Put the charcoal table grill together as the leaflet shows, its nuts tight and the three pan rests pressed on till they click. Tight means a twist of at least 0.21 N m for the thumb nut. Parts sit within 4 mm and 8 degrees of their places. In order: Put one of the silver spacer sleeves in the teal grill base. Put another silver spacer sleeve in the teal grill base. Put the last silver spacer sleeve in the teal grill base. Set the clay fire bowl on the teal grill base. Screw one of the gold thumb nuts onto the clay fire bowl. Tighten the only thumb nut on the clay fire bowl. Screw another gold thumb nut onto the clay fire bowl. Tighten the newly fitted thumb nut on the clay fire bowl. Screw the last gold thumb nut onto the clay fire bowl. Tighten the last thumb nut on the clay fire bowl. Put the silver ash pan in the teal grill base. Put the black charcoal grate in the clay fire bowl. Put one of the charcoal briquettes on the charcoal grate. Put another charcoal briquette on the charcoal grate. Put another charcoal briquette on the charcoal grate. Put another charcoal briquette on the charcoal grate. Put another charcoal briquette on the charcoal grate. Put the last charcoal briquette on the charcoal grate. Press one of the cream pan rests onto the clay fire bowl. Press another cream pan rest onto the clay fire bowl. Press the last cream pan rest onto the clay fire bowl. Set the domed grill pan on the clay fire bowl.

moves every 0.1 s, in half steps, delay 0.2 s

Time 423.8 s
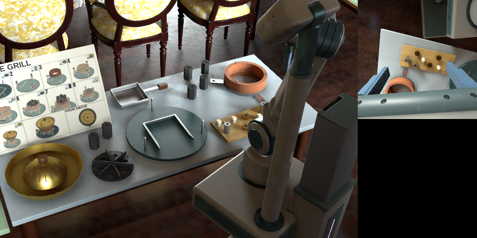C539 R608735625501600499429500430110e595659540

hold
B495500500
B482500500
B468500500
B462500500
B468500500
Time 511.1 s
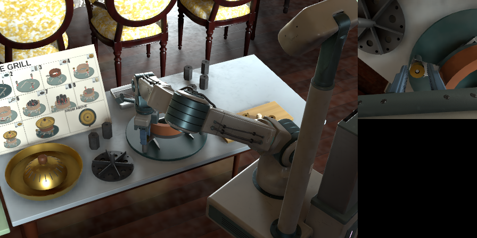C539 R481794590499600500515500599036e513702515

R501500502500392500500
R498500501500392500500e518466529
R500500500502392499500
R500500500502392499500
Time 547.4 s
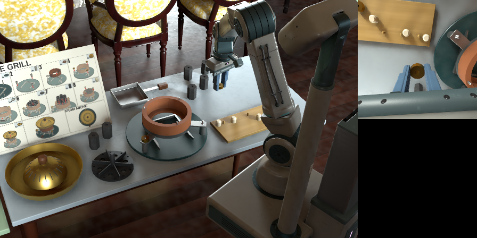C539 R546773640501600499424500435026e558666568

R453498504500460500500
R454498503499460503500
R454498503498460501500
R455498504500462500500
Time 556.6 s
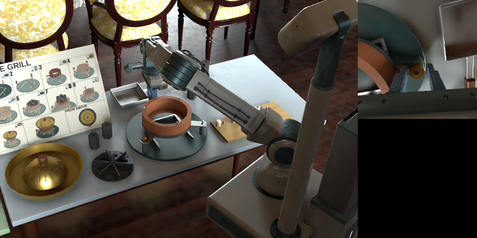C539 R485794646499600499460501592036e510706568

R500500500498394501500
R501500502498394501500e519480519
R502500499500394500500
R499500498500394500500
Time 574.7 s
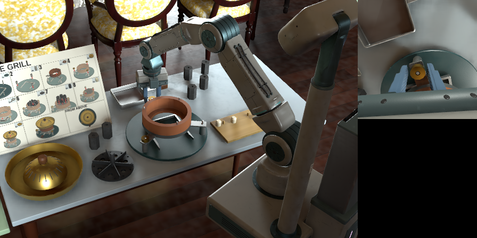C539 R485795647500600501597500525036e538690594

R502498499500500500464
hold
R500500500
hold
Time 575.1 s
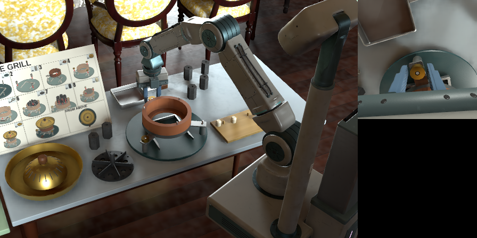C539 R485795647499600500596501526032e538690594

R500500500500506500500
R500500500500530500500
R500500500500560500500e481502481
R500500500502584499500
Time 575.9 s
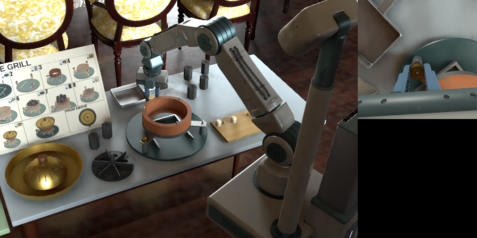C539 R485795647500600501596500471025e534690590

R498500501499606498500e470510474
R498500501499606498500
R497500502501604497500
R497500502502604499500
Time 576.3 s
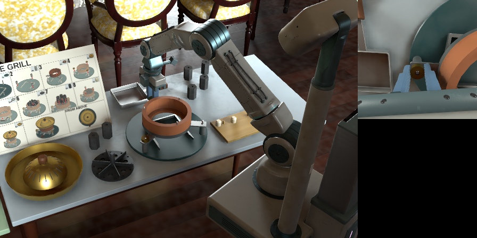C539 R486795646500600500549500413025e529691585

R497500502500606500500
R497500502500606500500e473516477
R497500502502606499500
R498500504502606499500
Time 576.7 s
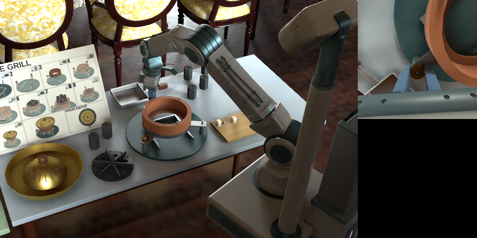C539 R486795646501600499476500403025e524693581

R498500504502606499500
R498500504502606499500
R498500504502606499500e474522478
R498500504502606499500
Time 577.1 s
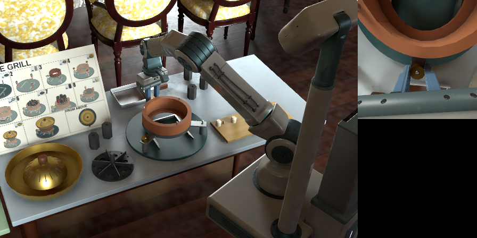C539 R485795646501600498415500447025e519696576

R499500503502606499500
R499500503502606499500e476524480
R499500503502606499500
R500500504502606499500
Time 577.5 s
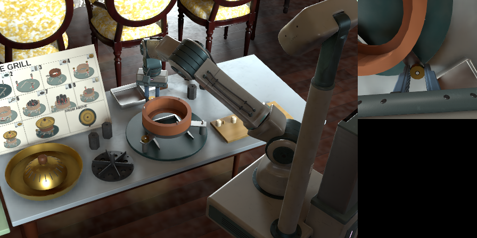C539 R485795646500600498402500521025e514700572

R500500504501606497500
R500500504501606497500e478530483
R502500503502606499500
R502500503502606499500
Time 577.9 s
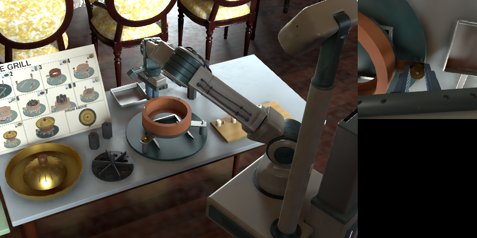C539 R485795646499600498444501583025e510705568

R502500503502604499500e483530487
R501500502501592497500
R501500502501576497500
R501500502500546500500
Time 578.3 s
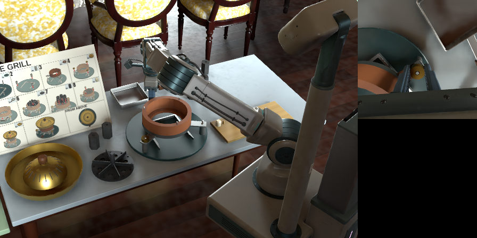C539 R485795646499600499516501599025e506710565

hold
hold
R501500502500500500500
hold
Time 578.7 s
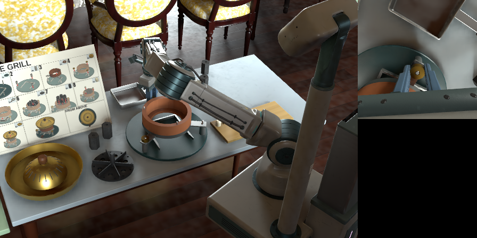C539 R485795646499600500550501587025e505713564

R501500502500500500515
R501500502500500500511
hold
hold
R500500500500494500500
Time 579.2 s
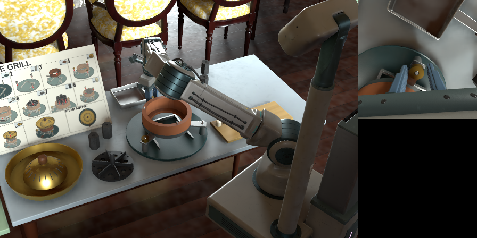C539 R485795647499600500550501587036e505713564

R500498500500470500500
R500496500500442500500e505488504
R500496500500416500500
R500500500500402500500
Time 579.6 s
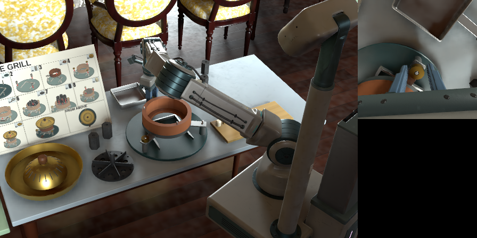C539 R485795647499600499537501593036e505712565

R500500500500396500500
R502498499500394500500e516476511
R502500499500394500500
R500500500498394501500
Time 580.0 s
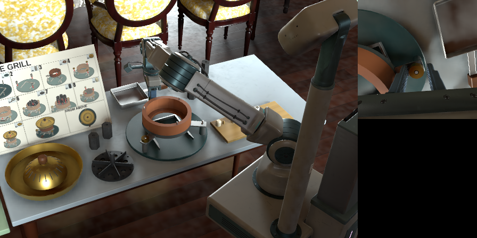C539 R485795646500600499469501595036e508708567

R500498500498394501500e520478516
R500498500500394500500
R500500500500394500500
R500500500498394501500
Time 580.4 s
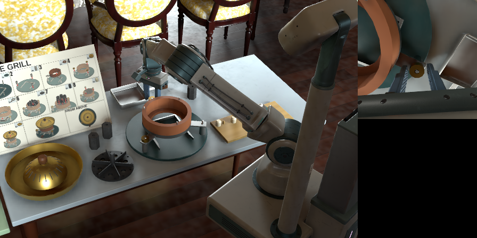C539 R485795646500600498411501547036e512703570

R501498502498396501500e521480518
R499498498500394500500
R499500498500394500500
R501500502500394500500
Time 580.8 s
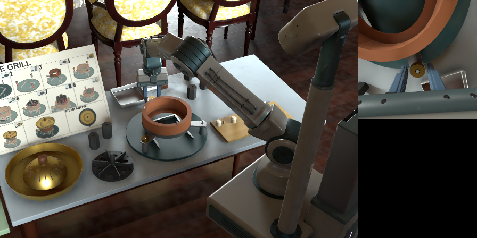C539 R485794646501600498404500473036e517698574

R501500502500394500500e522486519
R500500500498394501500
R499500498498396501500
R500500500501396502500
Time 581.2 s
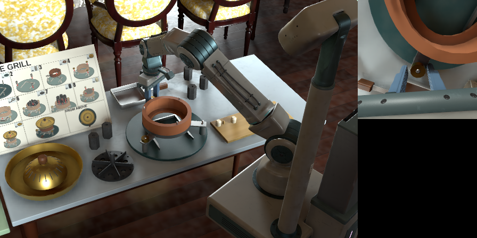C539 R485795646502600499450500413036e521695578

R500500500501394502500e521490518
R500500500500394500500
R501500502500394500500
R501500502500394500500
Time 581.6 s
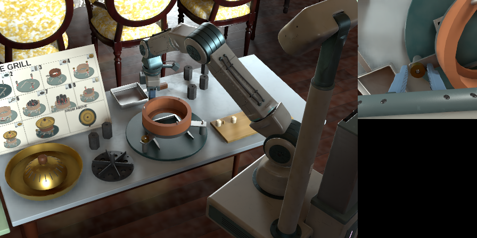C539 R485795647501600500524500403036e526692582

R502500499500396500500
R500500500500396500500
R500500500498394501500e520496520
R500500500498396501500
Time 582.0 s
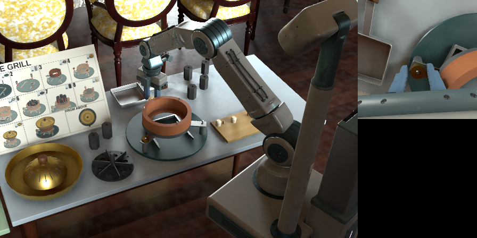C539 R485795647501600501584500446036e531691587

R501500497500408500500
R502500499500424500500
R500500500500454500500
hold
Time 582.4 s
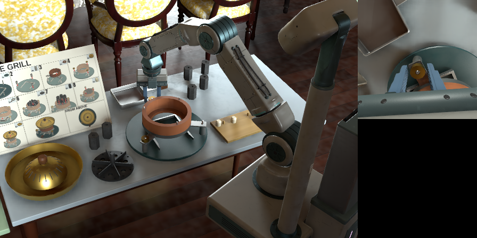C539 R485795647500600501599500513036e536690592

R500500500
hold
hold
hold
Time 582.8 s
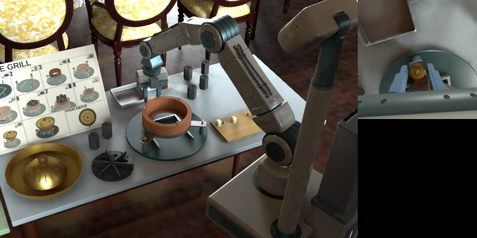C539 R485795647500600501596500526036e537690593

R500500500500500500464
hold
hold
hold
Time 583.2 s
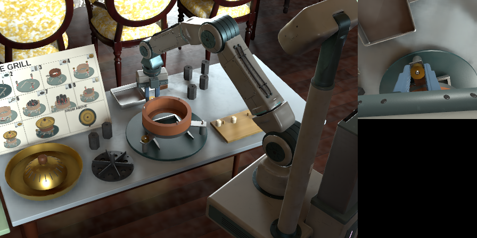C539 R485795647500600501596500526025e537690593

R500500500500516500500
R500500500500546500500
R500500500500576500500
R500500500500596500500
R500500500500606500500e473504472
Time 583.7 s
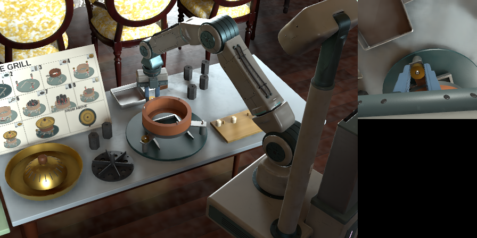C539 R485795647500600501599500512025e536690592

R500498500500610500500
R500498500502612499500
R498498501502612499500
R498498501500610500500
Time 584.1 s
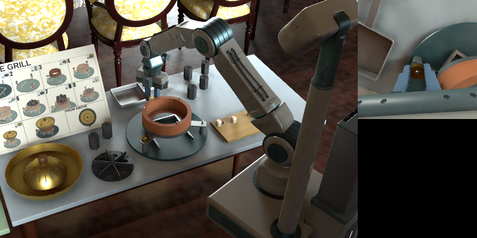C539 R486795647500600500582500442025e532691587

R498498501500610500500e471512476
R497498502499610498500
R497498502499610498500
R497498502502610499500
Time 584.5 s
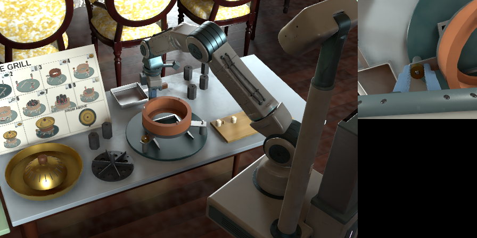C539 R486795646501600500515500401025e527692582

R498498504502610499500
R499498503502610499500e472518475
R499498503502610499500
R499498503502612499500
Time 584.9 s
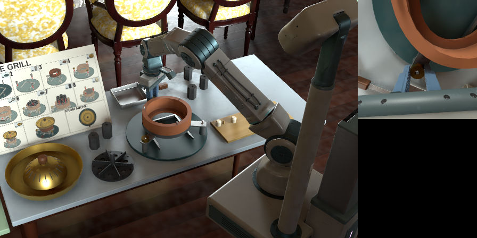C539 R486795646501600499440500420025e521695578

R499500503502612499500
R499500503502604499500e474524478
R500498504502590499500
R500498504502564499500
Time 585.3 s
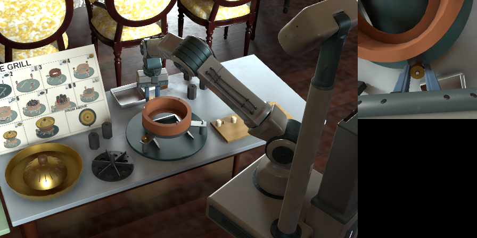C539 R485795646500600498401500487025e516698573

R500498504502532499500
hold
hold
R500498504500514500500
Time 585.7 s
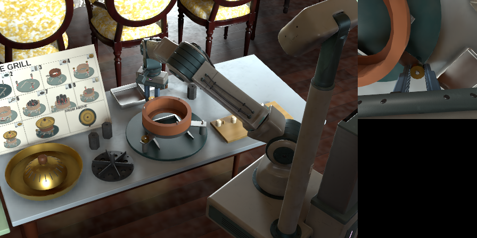C539 R485795646500600498406500533025e513701571

R500498504500526500500
R500498504502534499500
R502498503502532499500
R501498502500522500500
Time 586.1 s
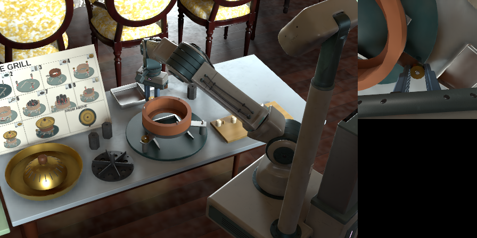C539 R485795646500600498409500542025e513702570

hold
hold
R502498503500516500500
R502498503502528499500
